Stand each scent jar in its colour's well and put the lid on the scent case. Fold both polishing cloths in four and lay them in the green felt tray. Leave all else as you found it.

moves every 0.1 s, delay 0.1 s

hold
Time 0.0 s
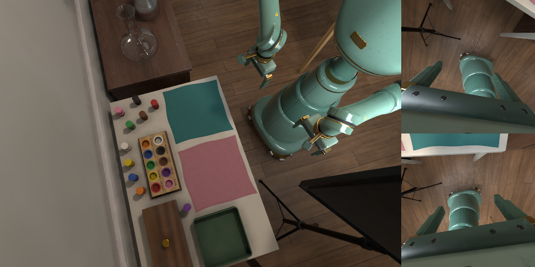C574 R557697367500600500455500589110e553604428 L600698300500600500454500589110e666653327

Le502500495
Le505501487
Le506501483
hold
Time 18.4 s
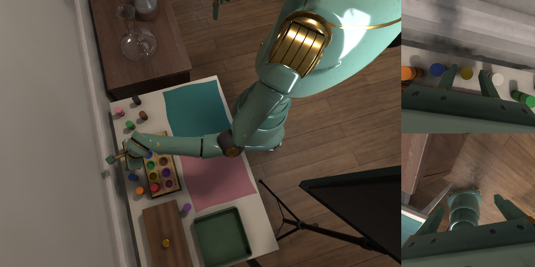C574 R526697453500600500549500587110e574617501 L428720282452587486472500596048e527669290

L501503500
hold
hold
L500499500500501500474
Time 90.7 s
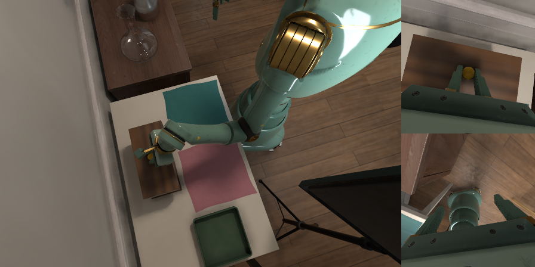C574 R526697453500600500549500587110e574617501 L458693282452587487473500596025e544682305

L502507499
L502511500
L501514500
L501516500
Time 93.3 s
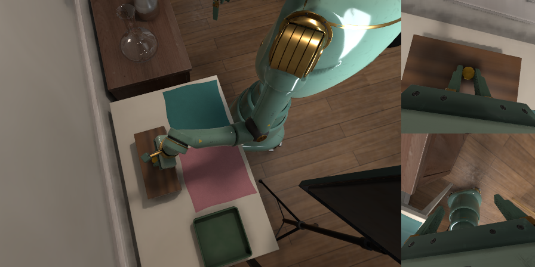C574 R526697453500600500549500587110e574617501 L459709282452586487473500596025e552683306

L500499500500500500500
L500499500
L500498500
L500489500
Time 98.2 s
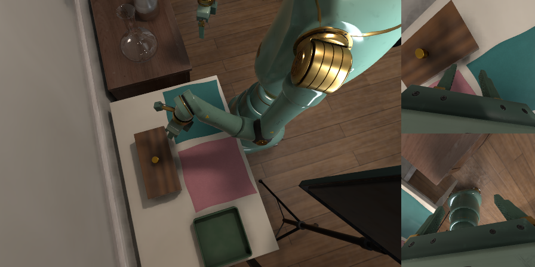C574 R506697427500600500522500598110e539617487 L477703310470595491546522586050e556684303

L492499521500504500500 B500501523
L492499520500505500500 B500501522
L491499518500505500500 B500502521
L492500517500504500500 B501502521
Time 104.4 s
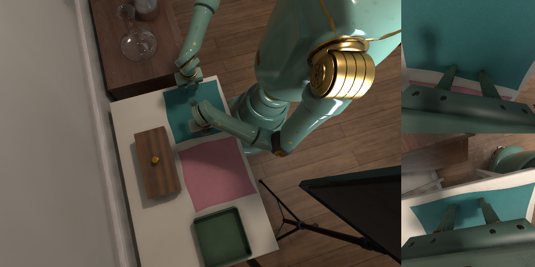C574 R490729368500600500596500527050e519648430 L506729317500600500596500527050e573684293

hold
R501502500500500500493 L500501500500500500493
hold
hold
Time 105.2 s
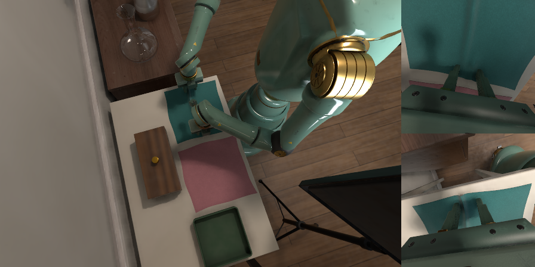C574 R490729368500600501596500528036e519648430 L506730317500600500596500527036e573684293

R500502500500500500493 L500501500500500500493
hold
hold
hold
R500502501499500500493 L500501500500500500493
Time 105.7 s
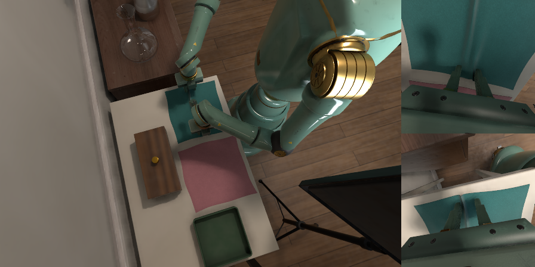C574 R490729368500600501596500528029e519648429 L506729318500600500596500527029e573684293

hold
hold
hold
R500502501500500500492 L500501500500500500493
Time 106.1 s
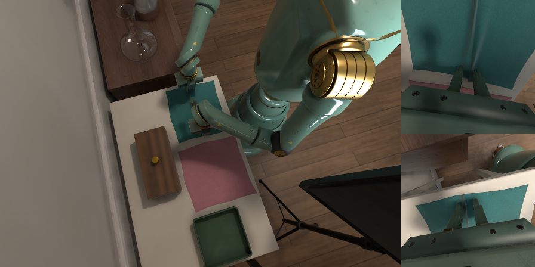C574 R490729368500600500596500528023e519649430 L506730318500600500596500527023e573684293

hold
hold
hold
R500502501500500500494 L500501500500500500493
hold
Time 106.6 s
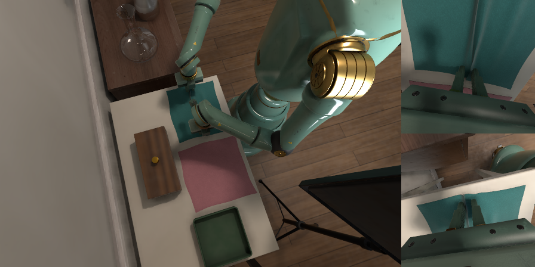C574 R490729368500600500596500528010e519649430 L506729318500600500596500527009e573684293

hold
hold
R500502501501500500496 L500501500500500500497
hold
hold
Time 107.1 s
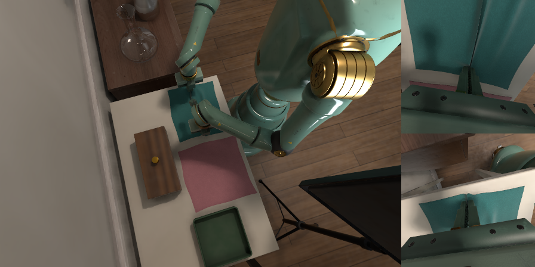C574 R490729368500600500596500528004e519648430 L506729318500600500596500527003e573684293

hold
R500502501500500500495 L500501499500500500495
hold
hold
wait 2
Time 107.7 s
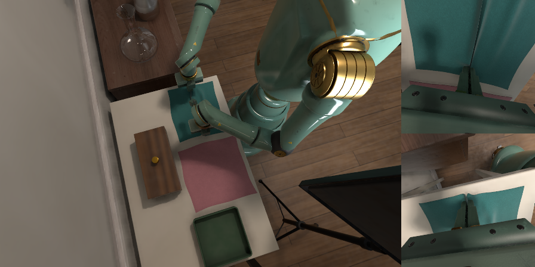C574 R490729368500600500596500528002e519648430 L506729318500600500596500527002e573684293

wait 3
R500496501500500501500 L501496499499500502500
R500490501499500502500 L501490499499500504500
R500483500499501502500 L500482500499500505500
R500478500499501502500 L499478500498500506500
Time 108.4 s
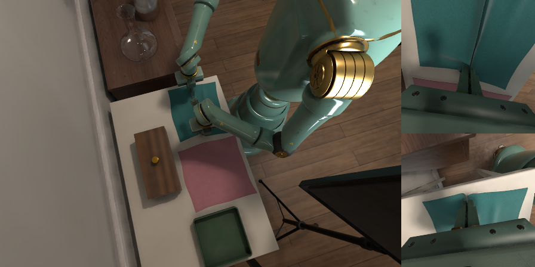C574 R490725368498600499596502527002e518647432 L506725317495600499596505527002e575684292

R499476500499500503500 L499477500498500507500
R497476499499500503500 L499477500498500508500
R497476499500500503500 L498477499497500508500
R497477499500500504500 L497477499497500508500e503501503
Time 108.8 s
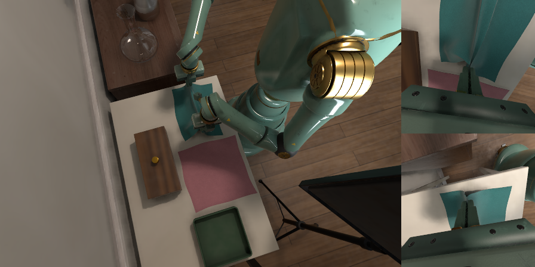C574 R489714368493600498596507527002e515641436 L505715317483598495595517526002e577684291

R495478499499500504500 L496477499498499508500
R494478499499500504500 L495478499498500509500
R493478498499500504500 L493479498497500509500
R491480497499500504500 L493480497497500508500
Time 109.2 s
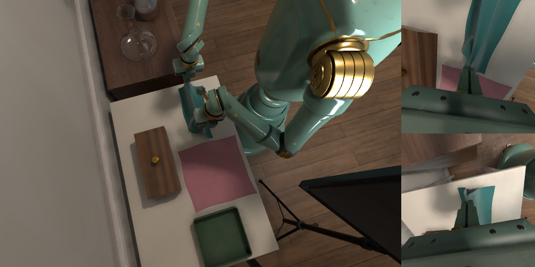C574 R487704367487599497595514527002e513635438 L503705317471595492592531526002e577684291

R489483496499500503500 L490482497498500507500
R486487496499500502500 L487485497499500505500
R483491495 L483489495
R480494494500500501500 L481493494500500500500
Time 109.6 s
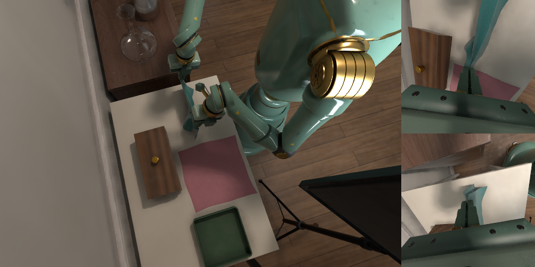C574 R481699365484599495595517527002e512632436 L497699315464593490589537525002e573683291

R478496494 L479496494500500498500
R477498494 L477498494501500498500
R476498494 L476498494501500498500
R477498494 L477498493500500498500
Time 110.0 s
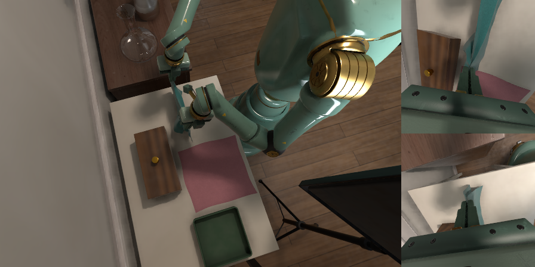C574 R471698363484599496595517527002e511630429 L487698312467594491590534526002e563682292

R479498494 L480498494500500498500
R482498495 L482498494501500499500
R486499496 L486498496501500499500
R490499497 L491499497
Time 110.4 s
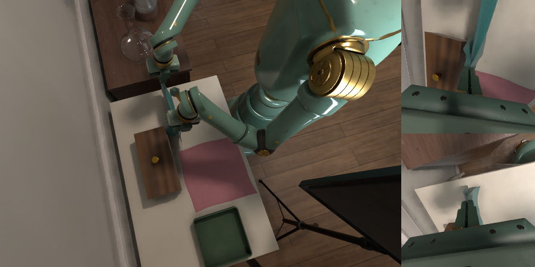C574 R463697360484599495595517527002e512629422 L479698310470595492591531526002e555680292

R495499499 L496499498
L499499499
hold
hold
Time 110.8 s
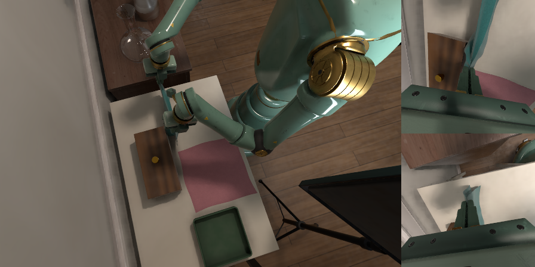C574 R461697360483598495595517527002e512629421 L478697309470595492591531526002e554679292

R500500500
hold
hold
hold
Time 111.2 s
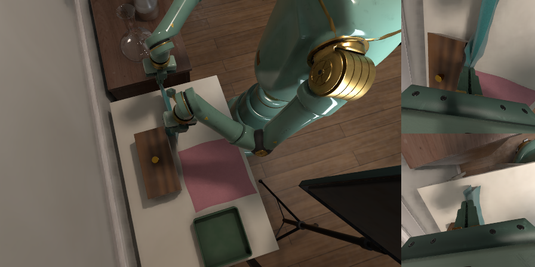C574 R461697360483598495595517527002e512629420 L478697309470595492591531526002e554679292

hold
hold
hold
hold
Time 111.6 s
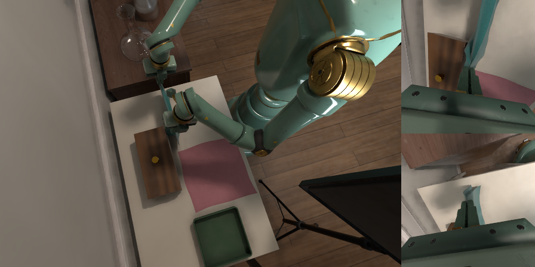C574 R461697360483598495595517527002e512629420 L478697309470595492591531526002e554679292

hold
hold
hold
hold
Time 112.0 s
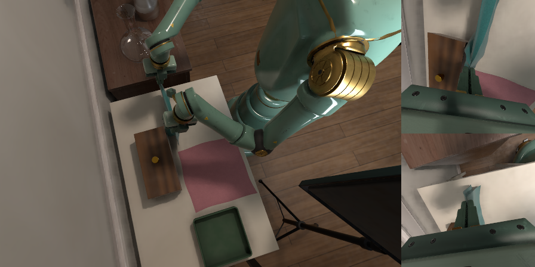C574 R461697360483598495595517527002e512629420 L478697309470595492591531526002e554679292

hold
hold
hold
R501499500 L501499500
R504497502 L504497501
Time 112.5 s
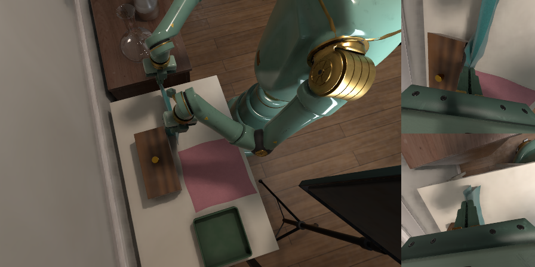C574 R461697360483598495595517527002e512629421 L478697309470595492591531526002e554679292

R508496504 L508496502
R512498505e499503513 L513498503
R515502505 L516502504499500501500
R516506505 L516506504499500502500
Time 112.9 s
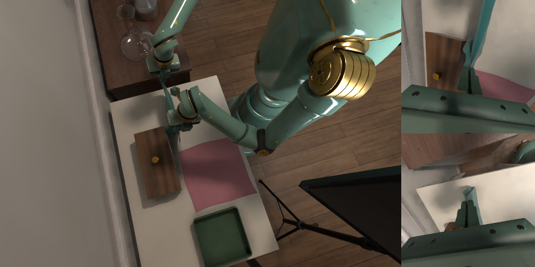C574 R466696362483598495595518527002e512630426 L483697311469595492591532526002e558680293

R516508505 L515508503499500502500
R515510505 L515510504
R515511504 L515511504500500499500
R515511504 L515512504501500498500
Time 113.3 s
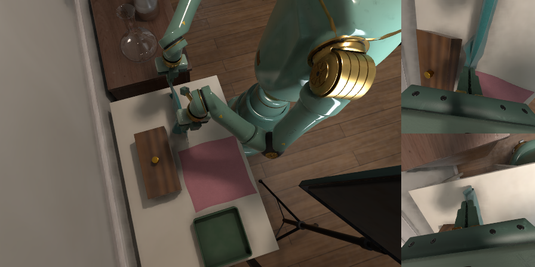C574 R472701364483598495595518527002e512633431 L489701312468594491591533525002e566682291

R515512504 L514512504
R515513505 L514512504500500499500
R514512504 L514512504500500498500
R514512504 L514512503
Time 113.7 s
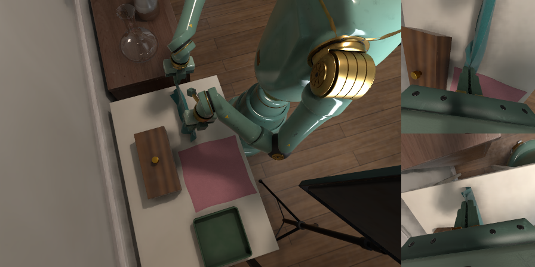C574 R479706365483598495595518527002e513636434 L495707314470595492592531526002e571682289

R513513504 L514513503500500498500
R513513504 L513513504
R514513504 L513513504501500499500
R514513504 L514513503501500499500
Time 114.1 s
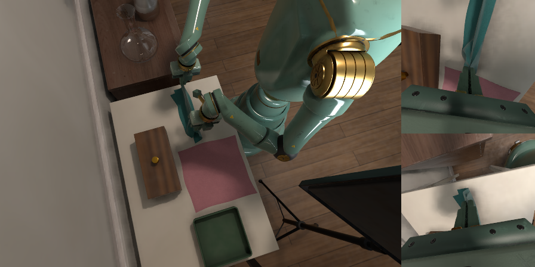C574 R484712367483598496595518527002e515640437 L501713316472596492592529526002e577682288

R513513504e501503504 L514513503500500499500
R513513504e501502504 L513513503500500498500
R513512504 L513513504
R514513504 L513513504500500499500
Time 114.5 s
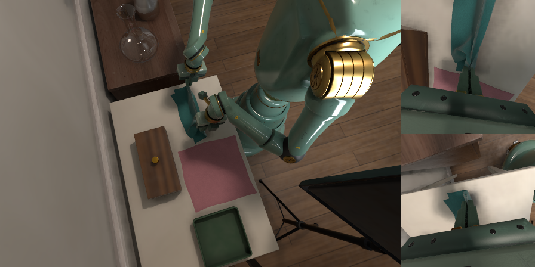C574 R490718369483598496595518527002e515642438 L507718317474596493593527526002e582682286

R514513504 L513513503500500499500
R513513504e502504503 L514513503501500498500
R513513504e500500501 L513513504
R512511504e500501502 L512511503
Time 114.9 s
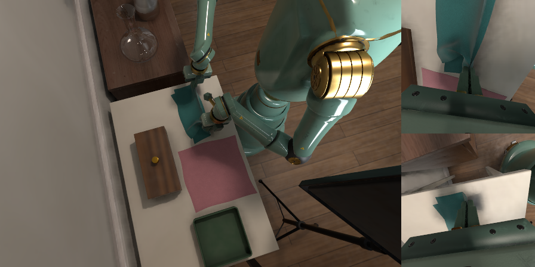C574 R496724370483598496595518527002e516644439 L512724319476597494593525526002e586682285

R511508503 L511508503
R509506503 L510506503500500499500
R507505502 L507505502
R504503501 L504503501
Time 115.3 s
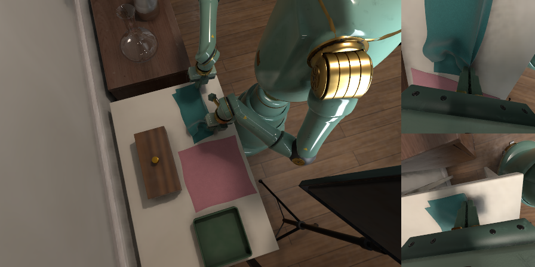C574 R500727371483598496595518527002e517645440 L516727320477597494593524526002e589681285

hold
hold
hold
R496495499500500499500 L496495498500500501500
R491489498 L491489497
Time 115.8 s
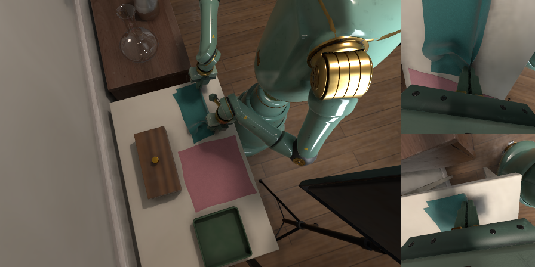C574 R499727371483599496595517527002e517645440 L516727320476597494593525526002e589681284

R487484497500500499500 L487484496499500501500
R484482496 L484481495499500501500
R482480496501500499500 L483480494
R483480496501500498500 L483479494500500502500
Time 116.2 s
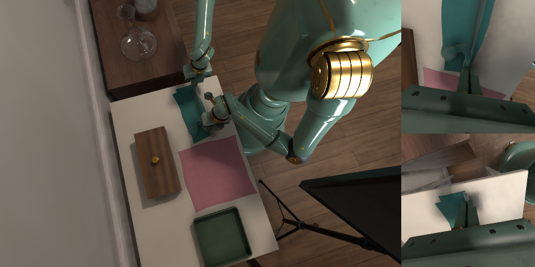C574 R493719369485599496595516527002e514640439 L509719318475597493593526526002e584682286

R483479496 L483479494499500502500
R482479496 L484479494499500502500
R482480497 L484479495499499503500
R483479496 L483479495498499504500
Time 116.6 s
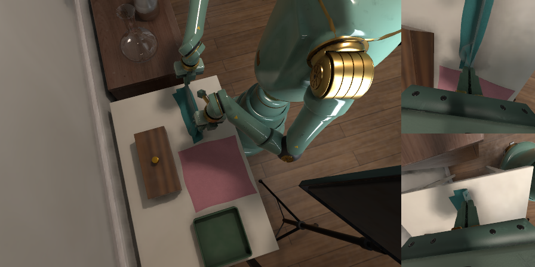C574 R485710367486599496595514527002e512634436 L502710316472596493592529526002e577683288

R483479496 L483479494498500504500
R482479496 L484479494499500504500
R482479496 L484480495499500504500
R482480496 L483480495498500504500
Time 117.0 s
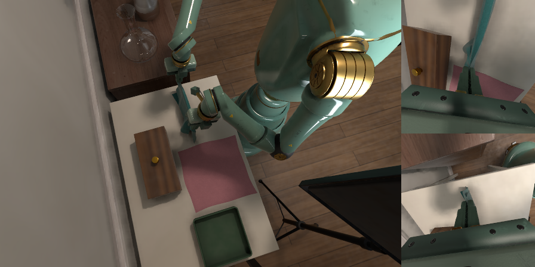C574 R478701365487599496595514527002e510628433 L494701314466594491590535525002e571683290

R481481496 L482481494e483498507
R480483496 L481483494499500502500e482498507
R480486496 L481486494499500503500
R482489496 L483489494
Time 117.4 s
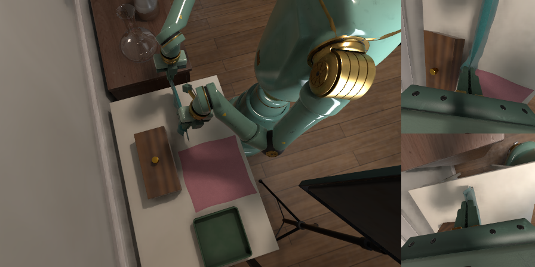C574 R470694363487599496595514527002e510624428 L486694311462592490589539525002e563682292

R486491497 L487491495499499502500
R490493498 L491493497
R495496500 L496496498
hold
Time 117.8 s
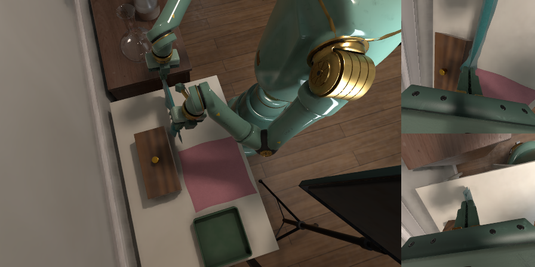C574 R465691362487599496595514527002e510622425 L482691310461591489588540525002e559681293

hold
hold
hold
hold
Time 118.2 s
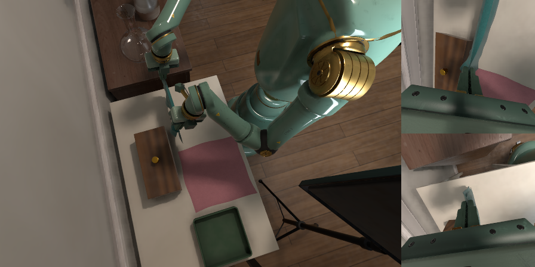C574 R465691362487599496595514527002e510622425 L482691310461591489588541525002e559681292

R500500501
hold
hold
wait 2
R501505502 L502504500500500499500
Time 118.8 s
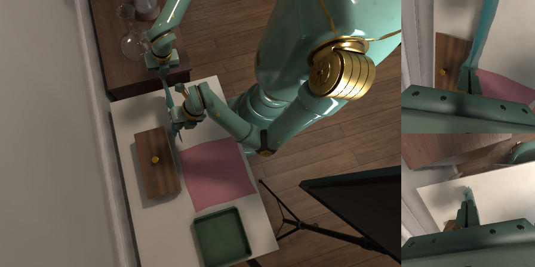C574 R465691362487599496595514527002e510622425 L482691310461591489588541525002e559681292

R502510502 L503509500500500498500
R504514502500500501500 L505514501501500497500
R507516503500500502500 L507517501501500496500
R510517504 L510517502501500496500
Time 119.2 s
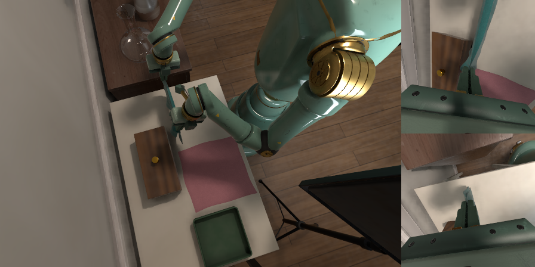C574 R466695362486599495595515527002e510625426 L483695310464593490589537526002e561681292

R512516505 L512516503
R513515505500501501500 L514515503500500498500
R514515505 L514514503500500497500
R514515505500500501500 L515515503500500497500
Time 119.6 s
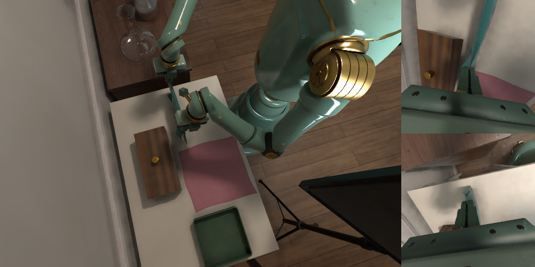C574 R471702363484599495595516527002e511629429 L488702312468594491591533526002e565682291

R514515505 L515515504501500498500
R514515505 L515515504501500498500
R514515505e504512508 L515515503500500498500
R514515505 L514514503
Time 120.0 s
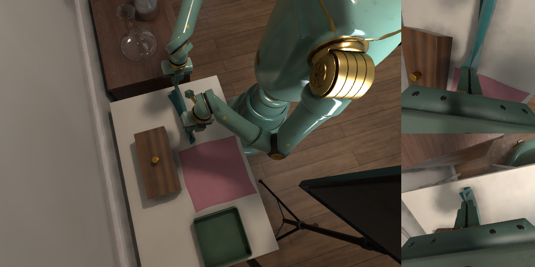C574 R477708365484599495595517527002e512633433 L494708313471595492592530526002e571683289

R514514505 L515514504500500499500
R515514505 L515515504500500498500
R515515505 L515515503500500498500
R514514505 L515515503500500498500
